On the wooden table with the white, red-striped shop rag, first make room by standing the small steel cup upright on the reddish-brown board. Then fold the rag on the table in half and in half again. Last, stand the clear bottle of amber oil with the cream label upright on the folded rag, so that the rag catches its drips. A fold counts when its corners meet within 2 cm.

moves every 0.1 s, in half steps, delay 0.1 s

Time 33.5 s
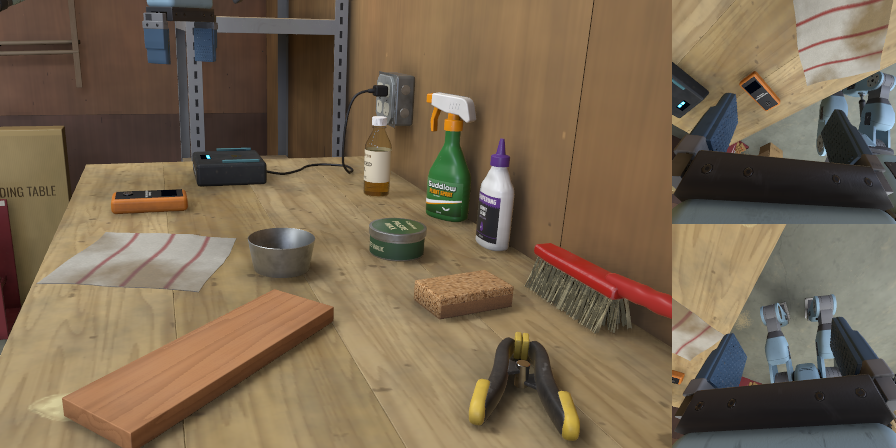C518 R407533382500600500450500413094e347499303 L442518509500600500450500413094e378469586

hold
L502502501
L506506502498496499500
L515514507494492500500e504524507
L524524510491490501500e511546512
L534534511489486501500e518556510
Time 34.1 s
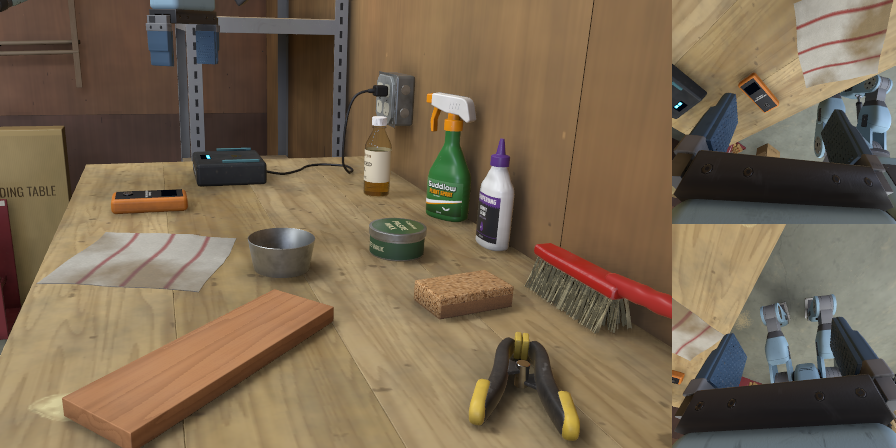C518 R407533382500600500450500413094e347499303 L443519510500600498453498412094e378471587

L541546509489482503500e522564509
L546556501486482504500e530576505
L551564491486482504500e538584499
L556570482489482503500e547586489
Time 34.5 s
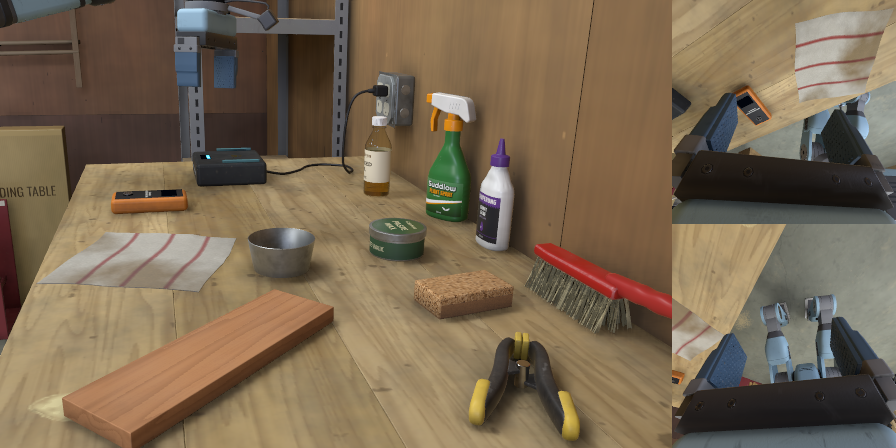C518 R407533382500600500450500413094e347499302 L452529511498599488464489407094e384486589

L556574469490484505500e556582480
L556572454493486504500
L552570445497488503500e564568461
L548564439499492504500e564556457
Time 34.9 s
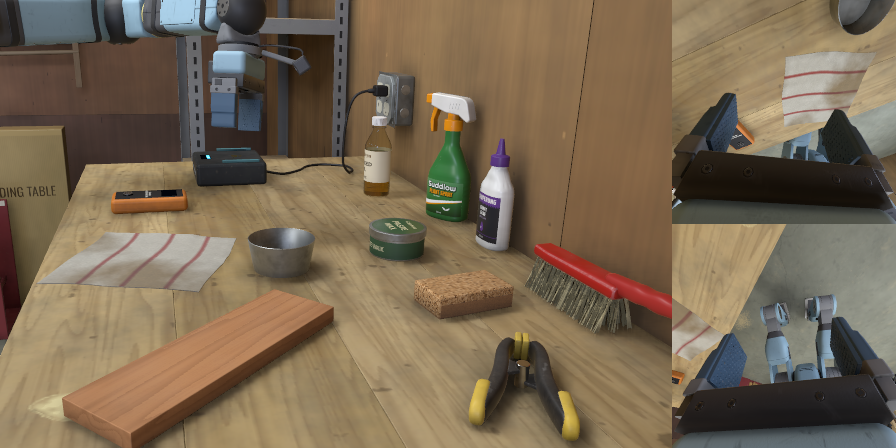C518 R407533382500600500450500413094e347499303 L464545504497598480476480405094e395504584

L545554434499494502500e560538454
L541544435502494499500e557532451
L533536441504496499500e550526453
L526528449504498499500e542514459
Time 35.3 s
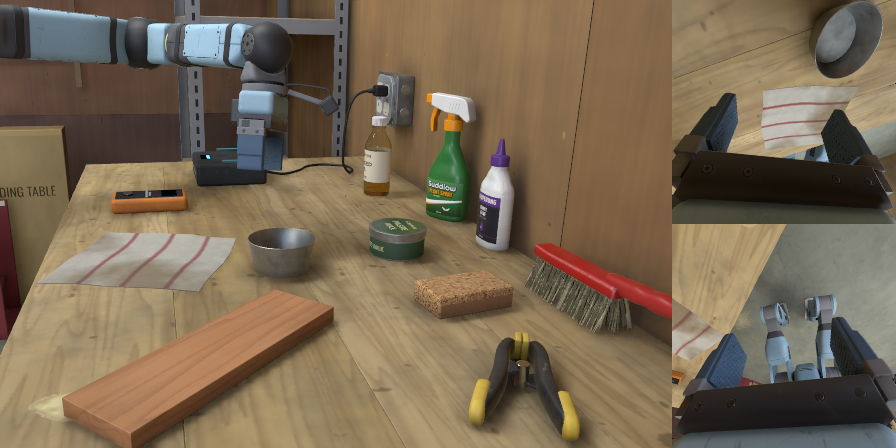C518 R407533382500600500450500413094e347499303 L474557490496598480482480404094e409514574

L520516462503498497500e530502470
L511510476
L505504489501500498500
hold
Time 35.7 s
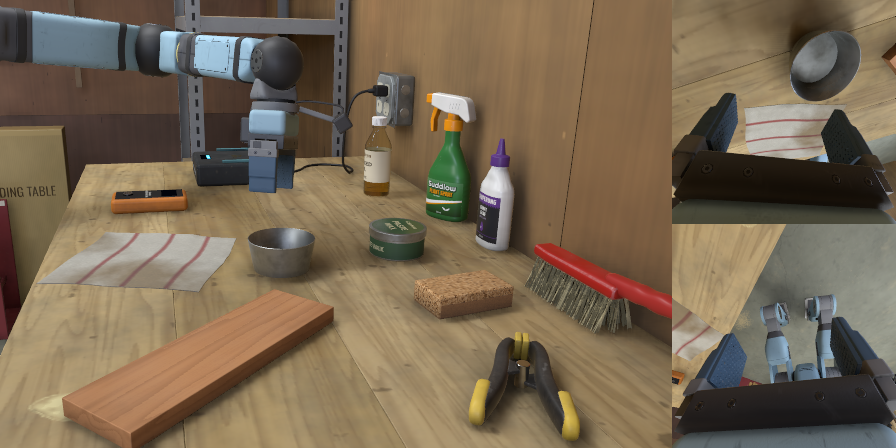C518 R407533382500600500450500413094e347499303 L479562482497598483483482403094e416516567

hold
L500500500
hold
L505508497500500500481
L513522491
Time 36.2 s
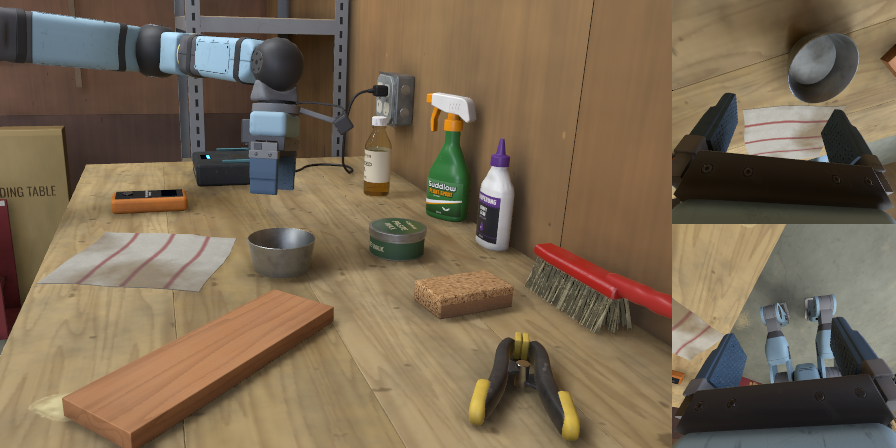C518 R407533382500600500450500413094e347499303 L479562481497598483483483403094e416516566

L521540486500500500460
L528554484500500500460
L524558482500500500476
L515554486
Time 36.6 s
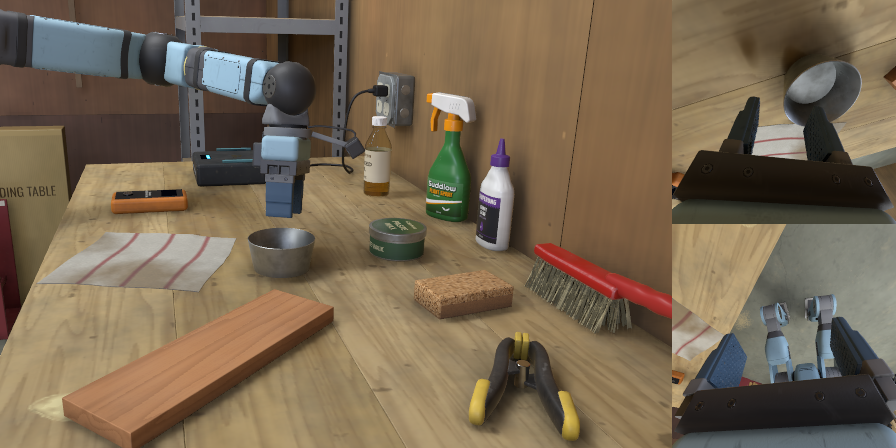C518 R407533382500600500450500413094e347499303 L484572478497598483483483403045e419520562

L505548489
L500540492
L499530496
hold
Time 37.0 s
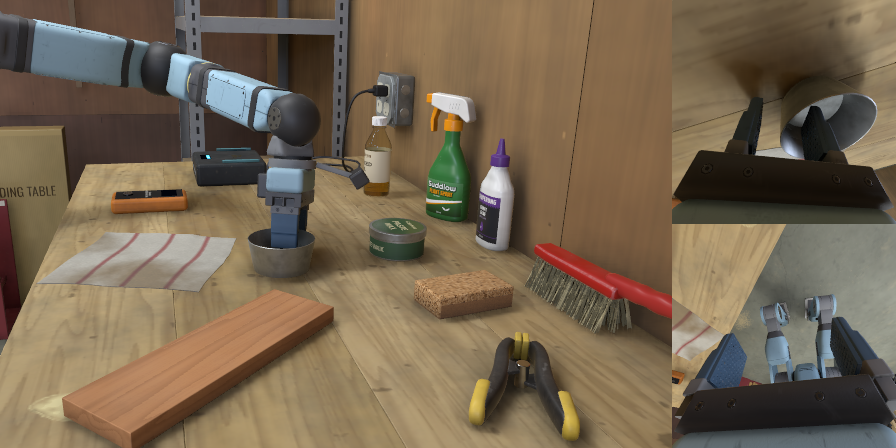C518 R407533382500600500450500413094e347499303 L485582476497598483483483403045e421524559

L500502500
L500500500500500500460
L500500500500500500460
L500500500500500500460
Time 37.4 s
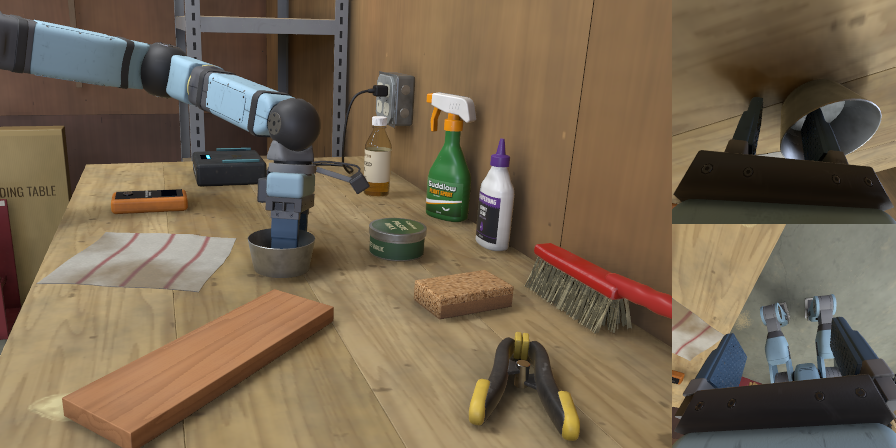C518 R407533382500600500450500413094e347499303 L486583476497598483483483403043e422524558

L500500500500500500468
hold
hold
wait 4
L499478498
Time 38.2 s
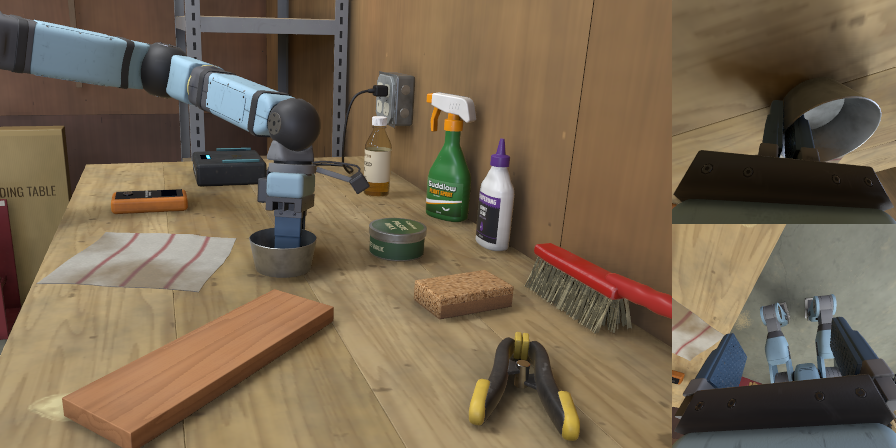C518 R407533382500600500450500413094e347499303 L486583476497598483483482403008e421524558

L499452491
L498428472e511478491
L496418451
L494438425
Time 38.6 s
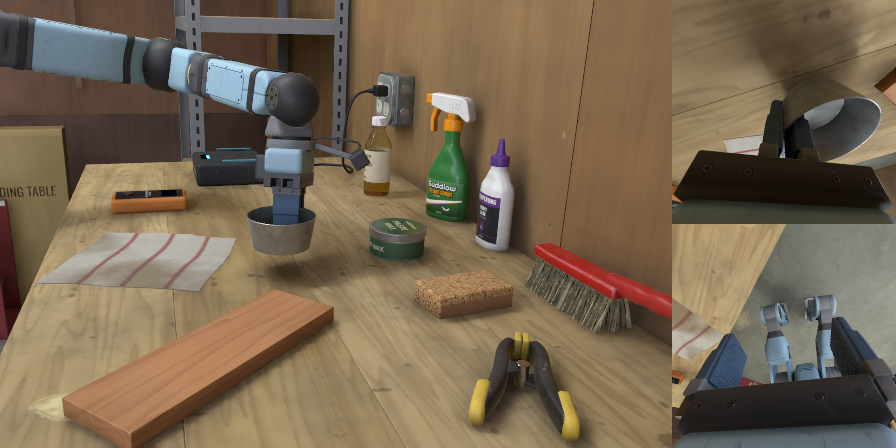C518 R407533382500600500450500413094e347499303 L485571471497598483483483403008e423522557

L492466403
L495484394
L494496389
L492500389e538510418
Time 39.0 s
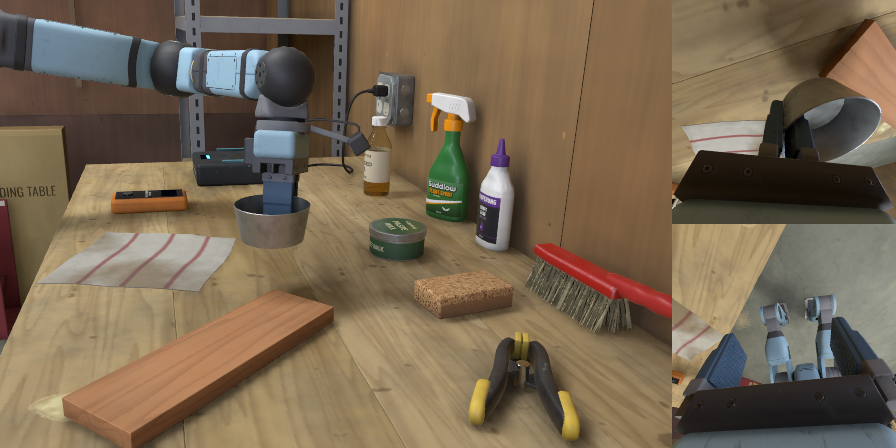C518 R407533382500600500450500413094e347499303 L484564450497599483483483403007e431523545

L490504390
L492518397
L493530408
L494534431
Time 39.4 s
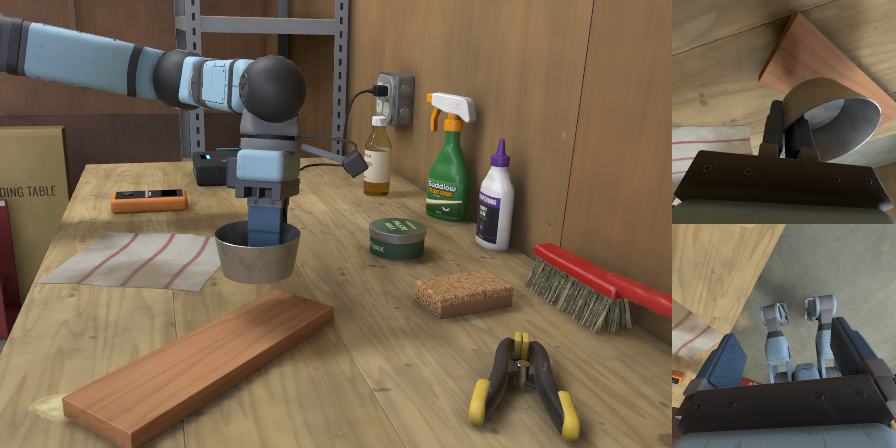C518 R407533382500600500450500413094e347499303 L482567427497599483483483403007e438526526

L496528459
L499516483
L499506496
hold
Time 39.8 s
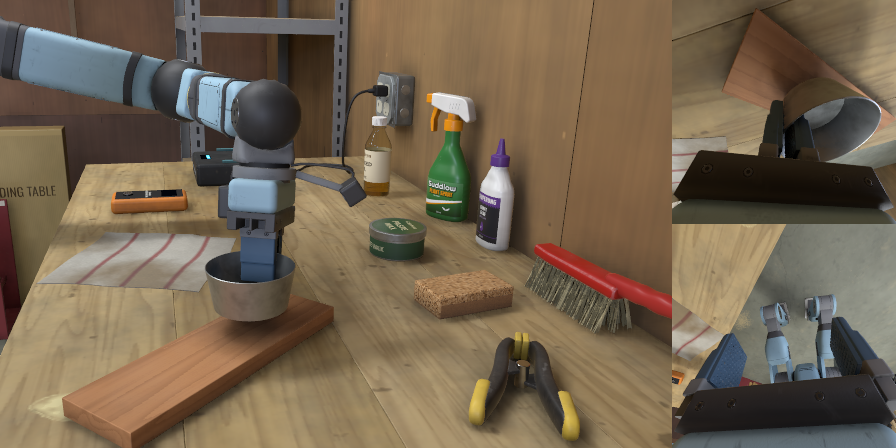C518 R407533382500600500450500413094e347499303 L481572419497599483483483403007e439529517

hold
L500514500
L500528500
L500532500
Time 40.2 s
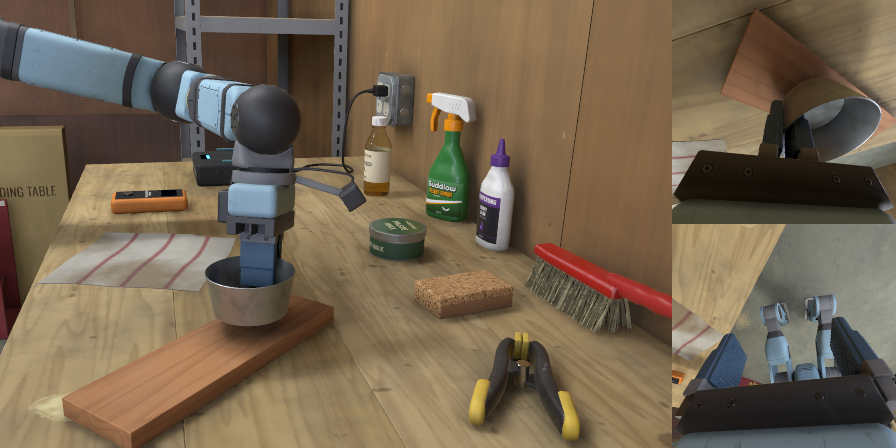C518 R407533382500600500450500413094e347499303 L481574418497598483483483403007e439530517

L502524501
L500512500
L500504500
hold
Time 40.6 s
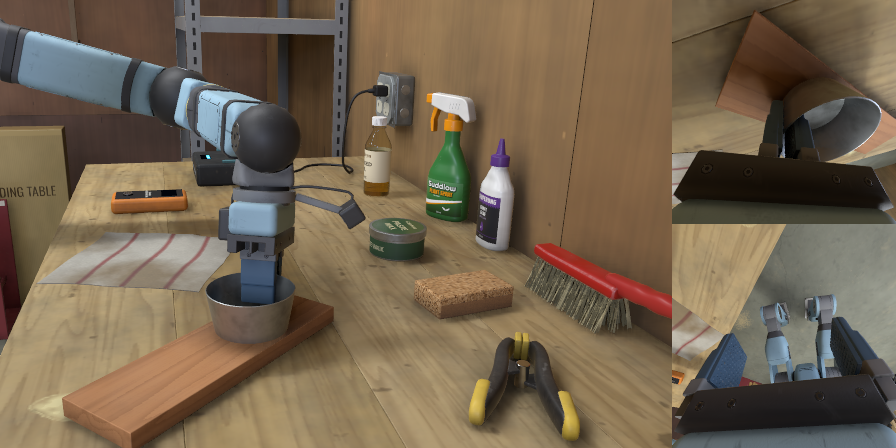C518 R407533382500600500450500413094e347499303 L481578418497598482483482403007e439532517

hold
L500502500502500501528
hold
hold
L500502500500500500500
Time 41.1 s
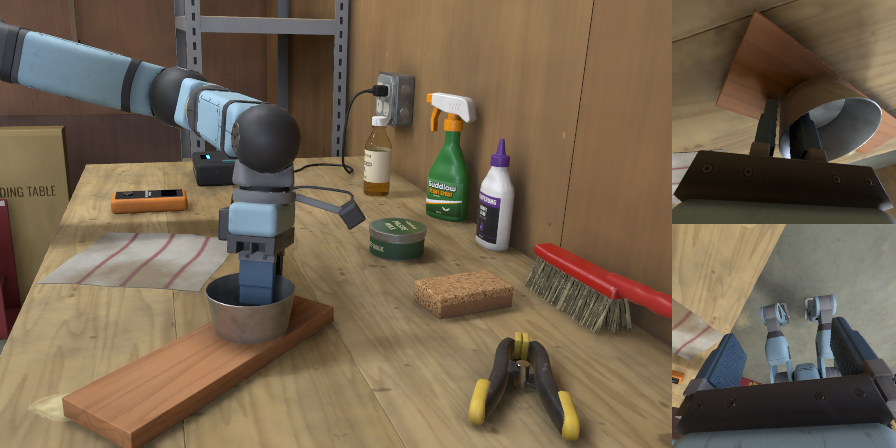C518 R407533382500600500450500413094e347499303 L481578418497598483483483403028e439532516

hold
hold
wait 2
L501476504e502484507
L499452510e505472512
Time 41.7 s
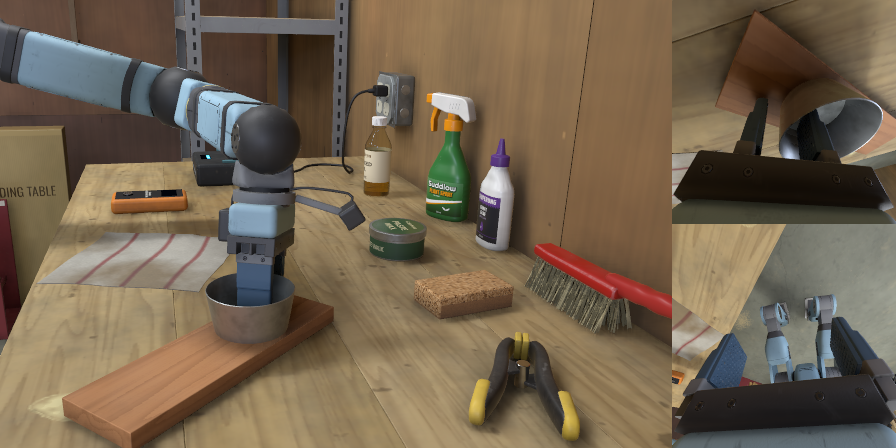C518 R407533382500600500450500413094e347499303 L481578418497598483483483403036e439532516

L489430524502500501500
L470426535504498499496
L446444552507496498500
L422472564511496499494
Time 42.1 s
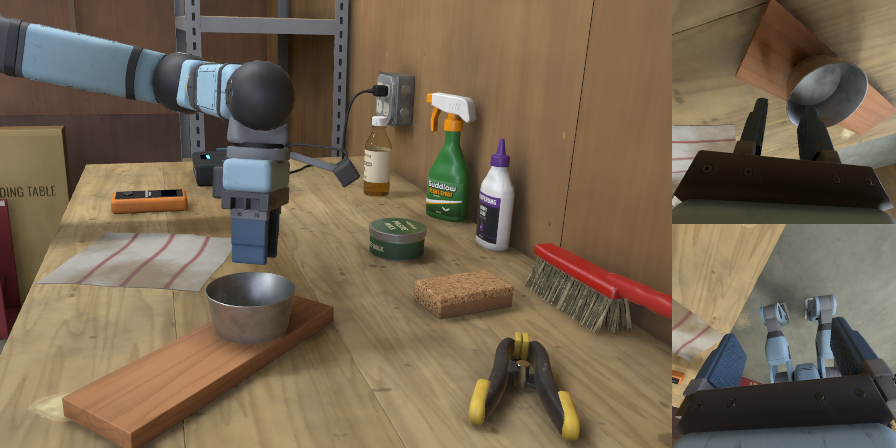C518 R407533382500600500450500413094e347499303 L478565423498599484484484403036e439526522

L412484569513496500500
L412486567513496500500e477478568
L413488565513496500500
L418488563513496500497
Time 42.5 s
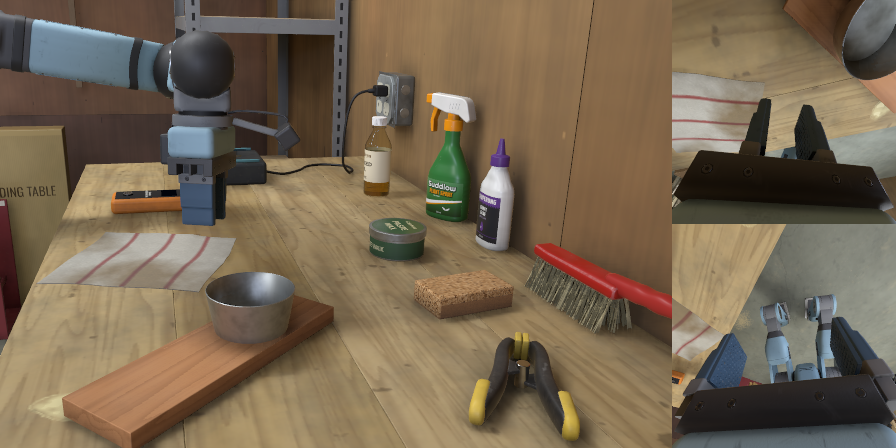C518 R407533382500600500450500413094e347499303 L460560438500600492487492401030e434522538

L437490550510496501500
L456494533
L478498516504498501500
hold
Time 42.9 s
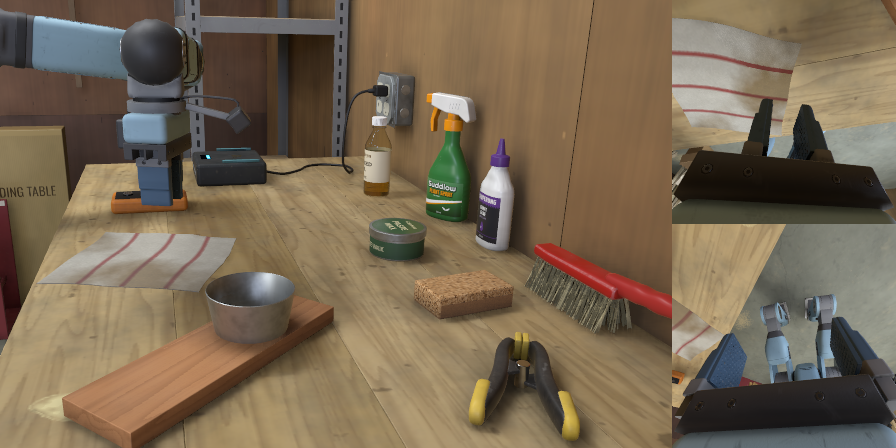C518 R407533382500600500450500413094e347499303 L446557449500600499489499401027e430520548

L500500500
hold
L498504499
L495528496
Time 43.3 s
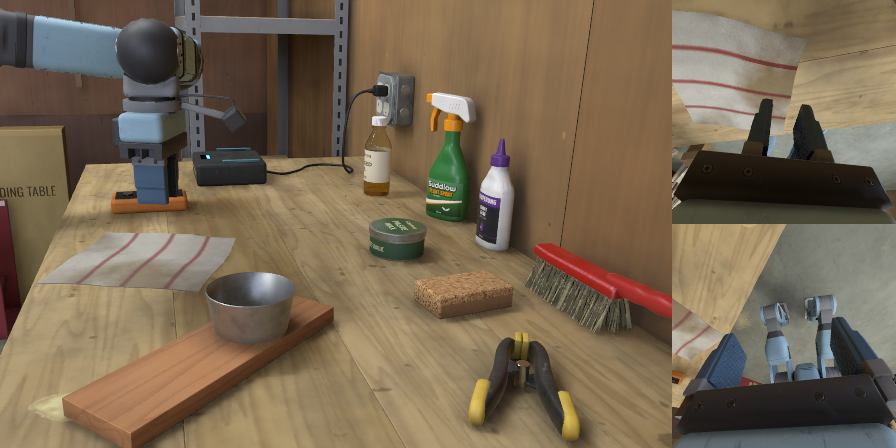C518 R407533382500600500450500413094e347499303 L445557449500600500490500401027e429520548

L492556493
L488584492500498500500
L485598489500496500500
L488584492e498524493
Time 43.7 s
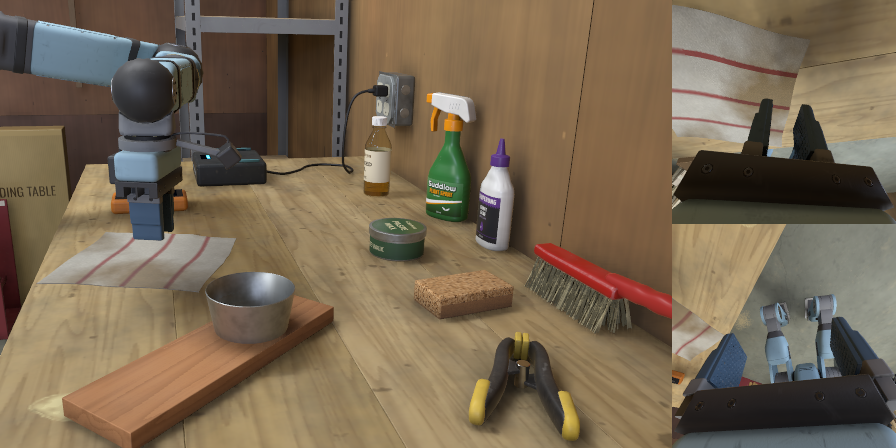C518 R407533382500600500450500413094e347499303 L443572448500600500491500400027e429524547

L493560496
L496546499
L498540499
L500522500
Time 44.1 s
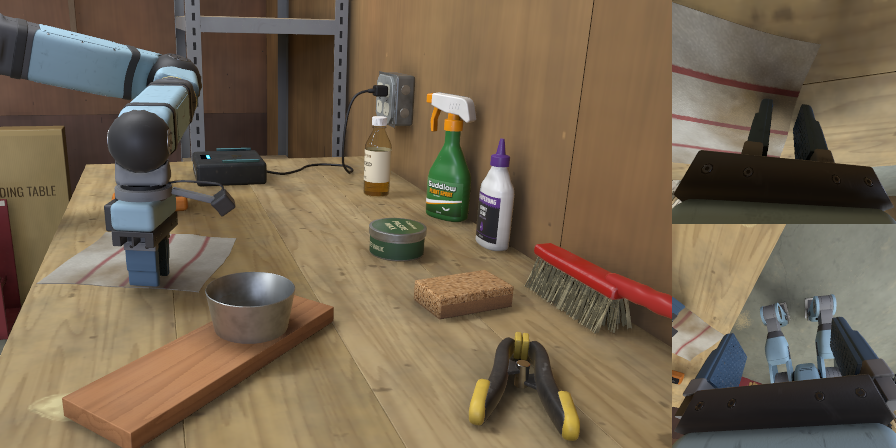C518 R407533382500600500450500413094e347499303 L441585447500600500492500400027e429529546

hold
hold
hold
L501506502499500502493
L502506507499500502487
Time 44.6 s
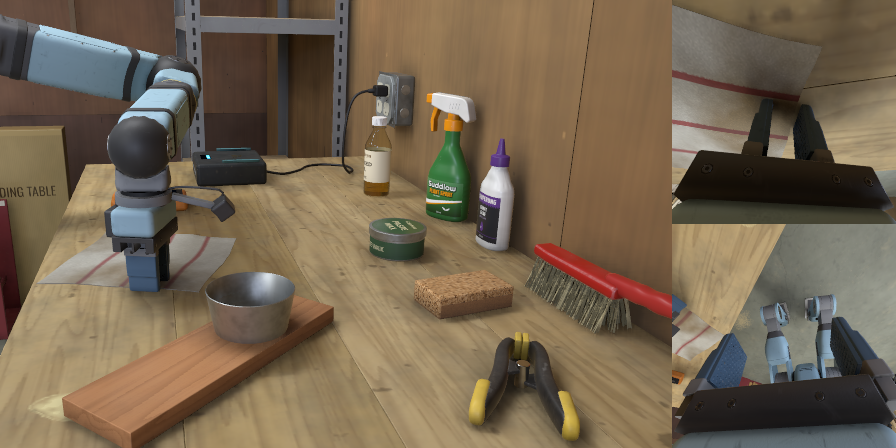C518 R407533382500600500450500413094e347499302 L441586447500600501492501400026e429530545

L501504509
L501504509498500499482
L501504509
L500504508500500500479
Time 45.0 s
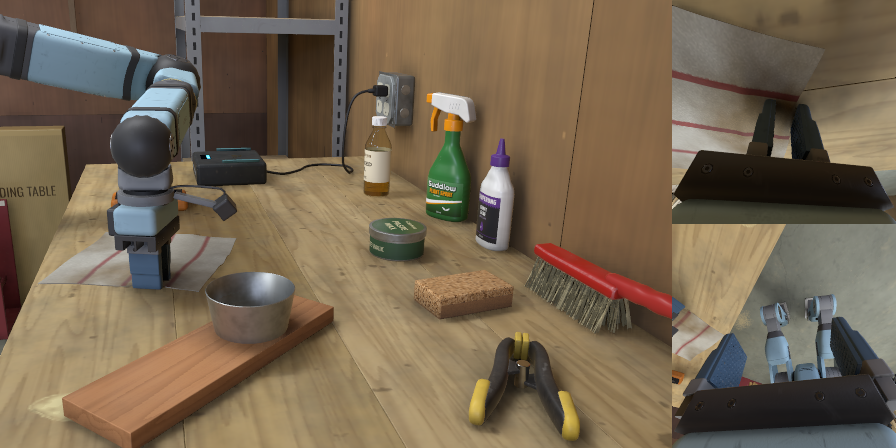C518 R407533382500600500450500413094e347499303 L442586448500600500492500400010e428529547

L500506508
L501506509
hold
hold
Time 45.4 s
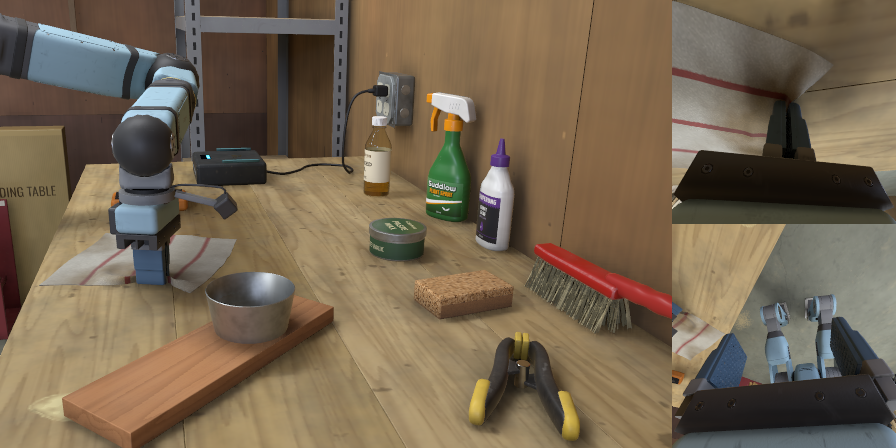C518 R407533382500600500450500413094e347499303 L442586450500600500492500400003e427529548

hold
hold
L501498504485500502500
L500492506470500503500
L499484510453500504500
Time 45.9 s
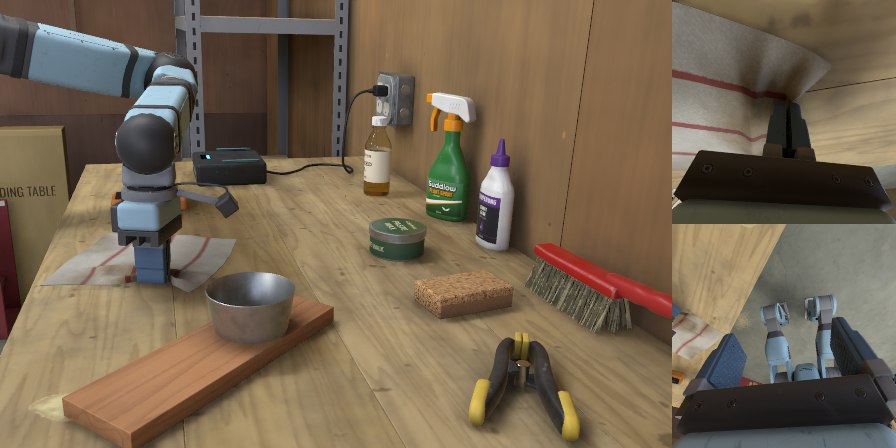C518 R407533382500600500450500413094e347499303 L442585450499600492492492401003e426529550

L500476513440500505500
L501474523433500507500
L501476536433500507500
L504480547444500504500
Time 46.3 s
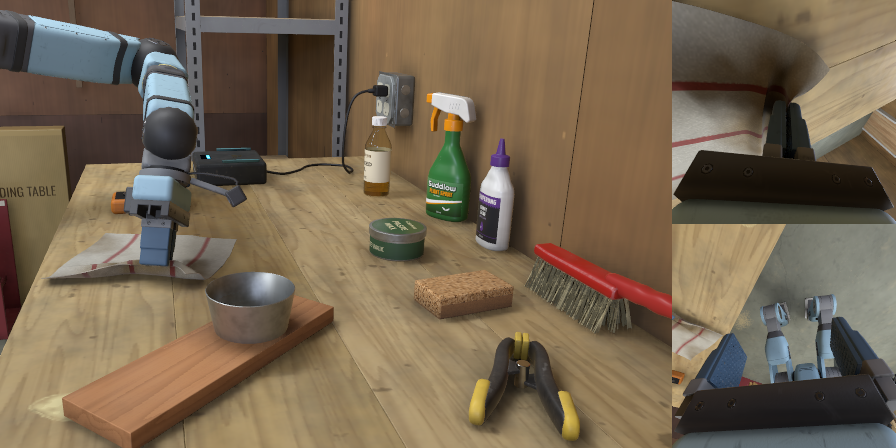C518 R407533382500600500450500413094e347499302 L442581454495587450493450414003e414523568

L507484559458500502500
L509492572477498501500
L508498582
L506502581
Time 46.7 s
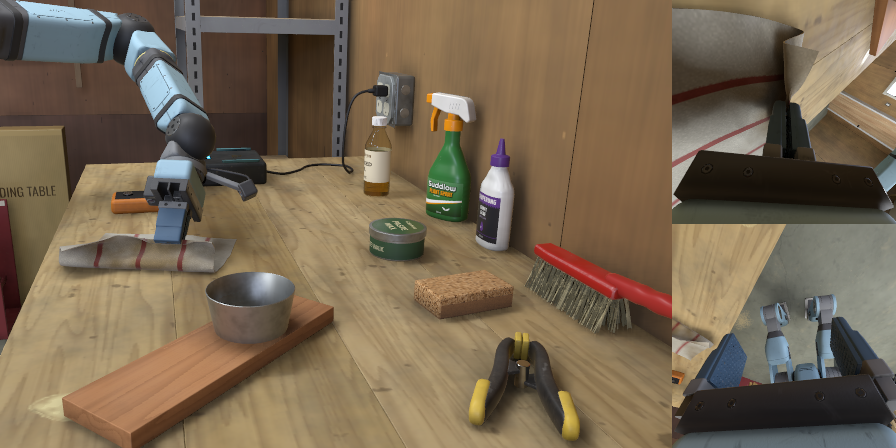C518 R407533382500600500450500413094e347499303 L443578468494571430495429429003e400512581

L506506575
L506508562
L504512554
L504512547
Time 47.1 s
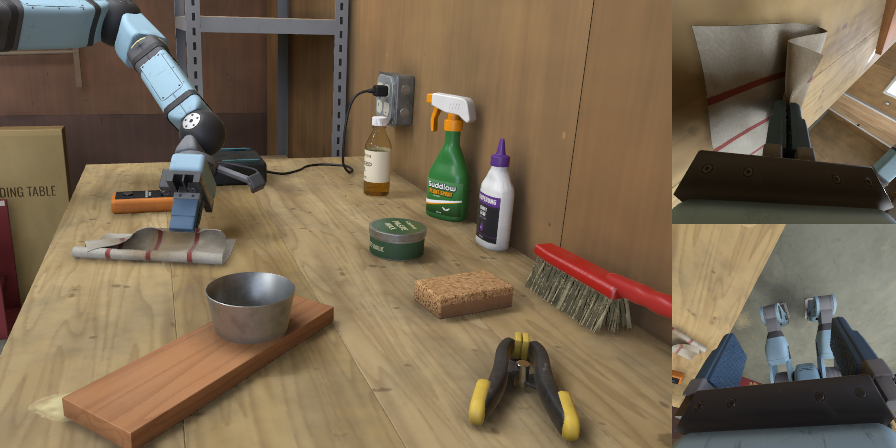C518 R407533382500600500450500413094e347499302 L445580484494571430494429429003e392503586

L502510540
L501506523
L500504506
hold
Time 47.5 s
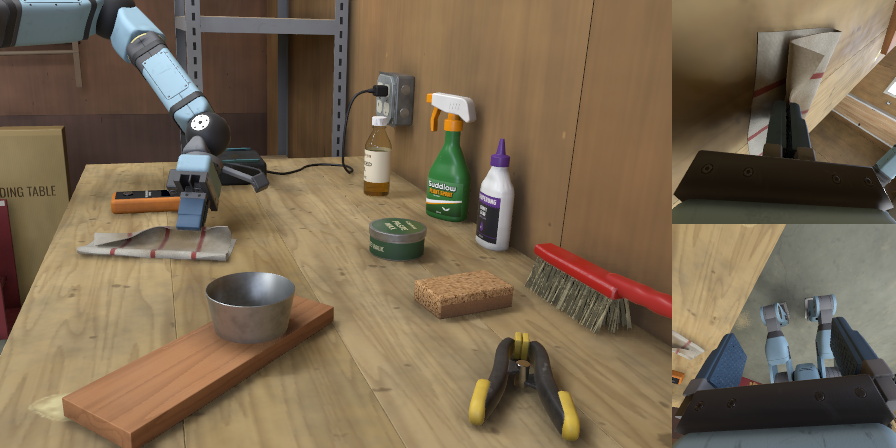C518 R407533382500600500450500413094e347499302 L445581491494571430495429429003e389499588

hold
hold
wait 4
L500500500498500499518
hold
